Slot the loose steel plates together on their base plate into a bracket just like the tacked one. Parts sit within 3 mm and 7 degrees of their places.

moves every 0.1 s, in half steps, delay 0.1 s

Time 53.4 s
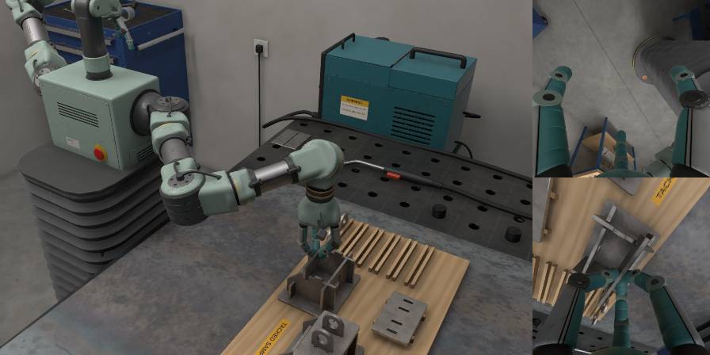C532 R527694482501600499415502552001t500488645i504504645m494504644e459648470 L369642691499600500585500448142t500582647i571459647m429459647e304609688

R497518499
R497518499
R497516499
R497516499
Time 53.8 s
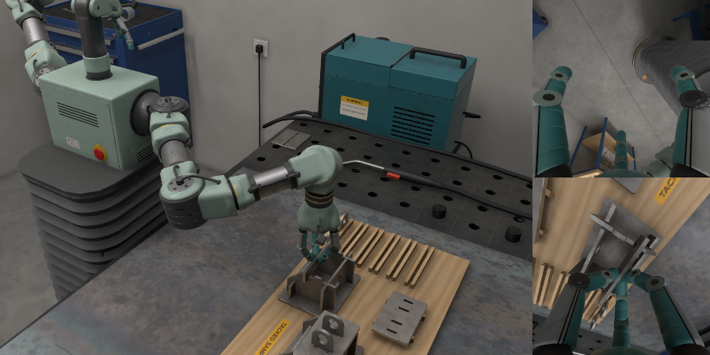C532 R527697482501600499414502551001t500488645i504504645m494504644e458650470 L369642691499600500585500448142t500582647i571459647m429459647e304609688

R497516499
R497516499
R497514499
R497512499
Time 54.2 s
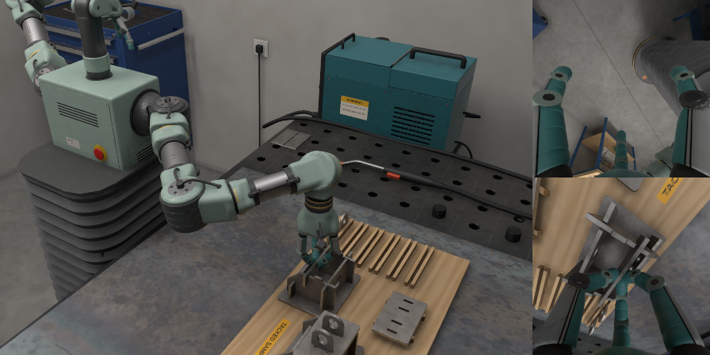C532 R527700482502600499414502551001t500488645i504504645m494504644e458653470 L369642691499600500585500448142t500582647i571459647m429459647e304609688

R497508499
hold
hold
hold
hold
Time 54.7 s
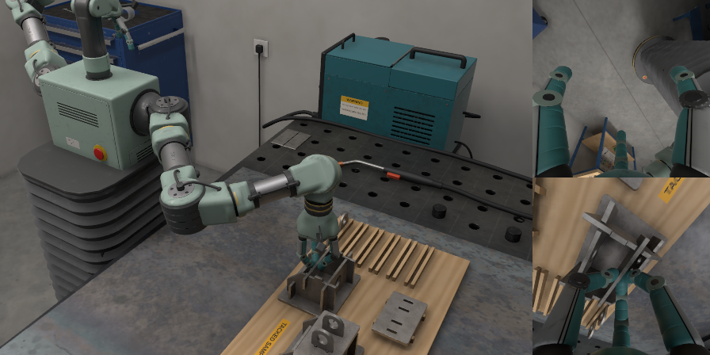C532 R527702482502600498414502551001t500488645i504504645m494504644e458654470 L369642691499600500585500448142t500582647i571459647m429459647e304609688

R496498500t500516491i481488485m518489487
Rt500506498i493496496m506496497
Rt500499500i501500500m499500500
Rt500498500i502501500m498501500
Rt500497499i503501499m497502499
R497498499
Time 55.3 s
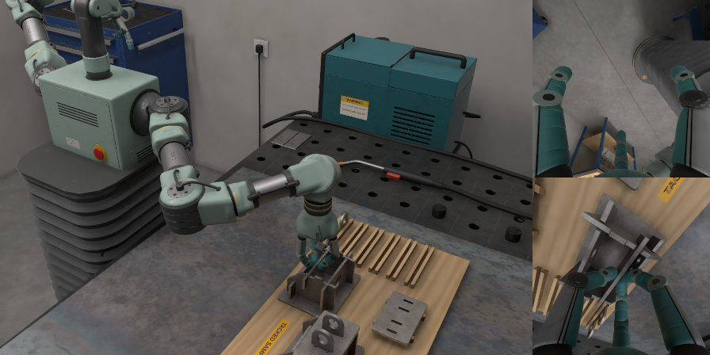C532 R526702483502600498414502551006t500485646i506505645m492505645e457654470 L369642691499600500585500448142t500582647i571459647m429459647e304609688

Ri501501500m499501500
hold
R497484499t500501500i504502501m499501501
R497464499t500501501i506502501m497501502e504482500
R501450497t500500501m497502502e504474500
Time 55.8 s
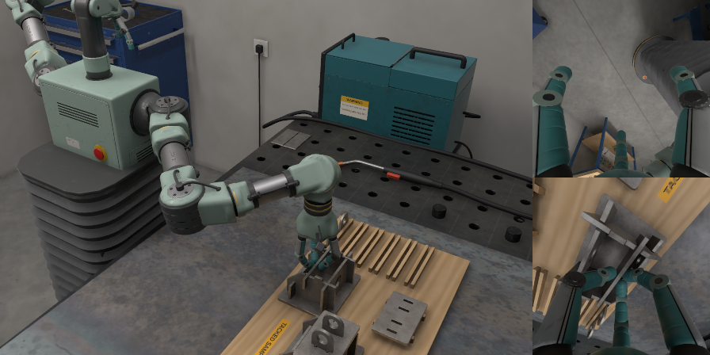C532 R526702483502600499414502551010t500484645i508506645m490506644e457654470 L369642691499600500585500448142t500582647i571459647m429459647e304609688

R506450495499500498500m497501501
R522456485498500496500
R542462471497500493500i501501500m498501500
R568470457495502489500
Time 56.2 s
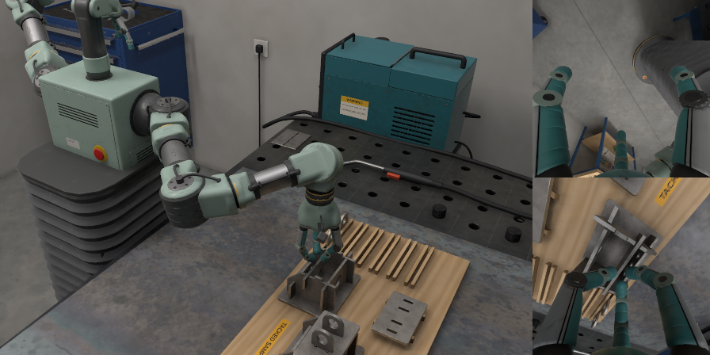C532 R527695482502600498414503551015t500484646i513508646m487508646e459649470 L369642691499600500585500448142t500582647i571459647m429459647e304609688

R593478440490502485500t500499500e558492519
R611490430488502479500e571502524
R619502424484500476500e573516527
R622512422484500475500e575524533
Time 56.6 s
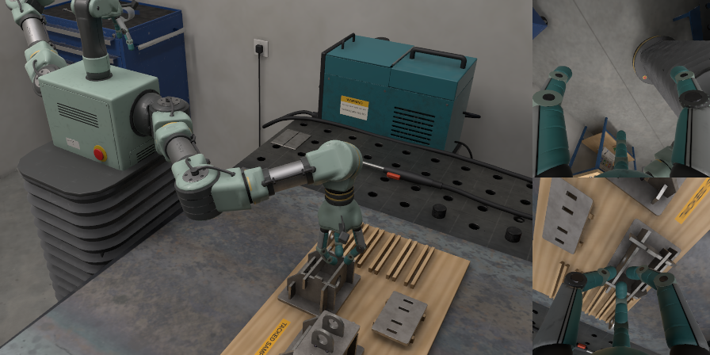C532 R541691473509599494415511552017t500483646i514509646m486508646e467647473 L369642691499600500585500448142t500582647i571459647m429459647e304609688

R622522422484500475500
R621530423485502474500
R617540425484502475500
R609548431484502476500
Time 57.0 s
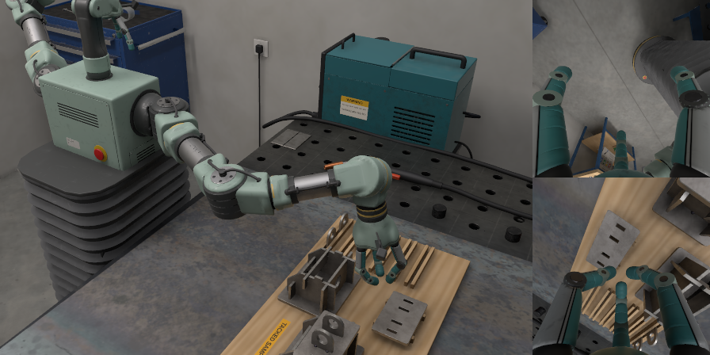C532 R559693462521597487417524551018t500483646i514509646m485509646e481650479 L369642691499600500585500448142t500582647i571459647m429459647e304609688

R593556440486500480500
R572556455490500483500
R545554470492500488500
R523540483494500492500
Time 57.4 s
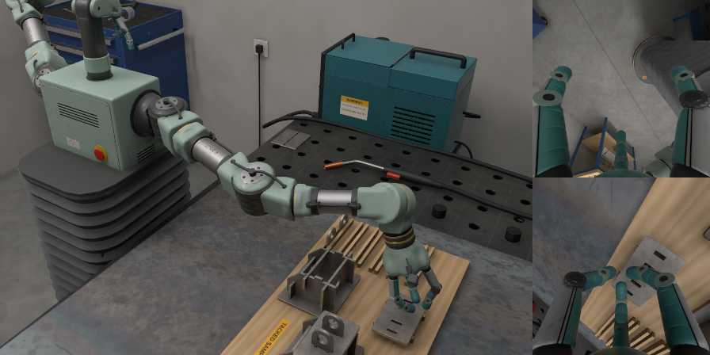C532 R578703451532593480421538549018t500483646i514509646m485509646e494655488 L369642691499600500585500448142t500582647i571459647m429459647e304609687

R509524491
hold
hold
hold
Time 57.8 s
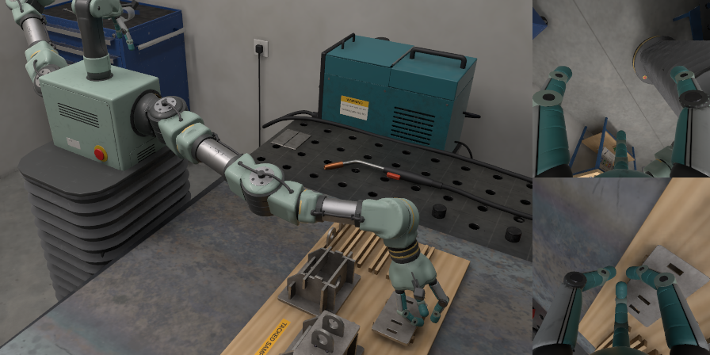C532 R582708448535591478423542548018t500483646i514509646m485509646e497658491 L369642691499600500585500448142t500582647i571459647m429459647e304609687

hold
Rt500503500i501500501m500500501
Rt500514500i499500503m501499503
Rt500533495i499502507m501499506
Rt500540488i498503508m501499507
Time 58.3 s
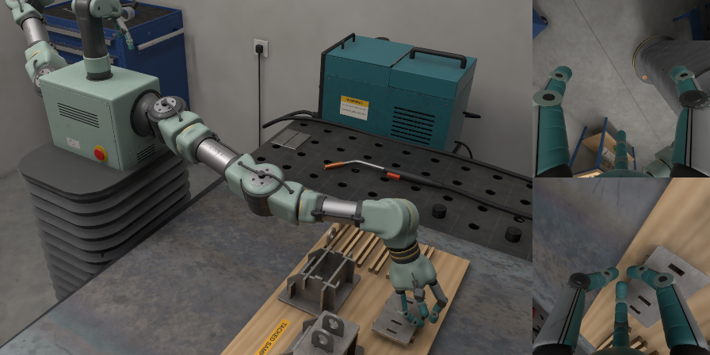C532 R582709448536591478423542548016t500487647i515509647m485509647e497658491 L369642691499600500585500448142t500582647i571459647m429459647e304609687

Rt500534486i497502505m500499506
Ri496500501m501499502
Ri498500500m502498500
Rt500501499i499499500m503498499
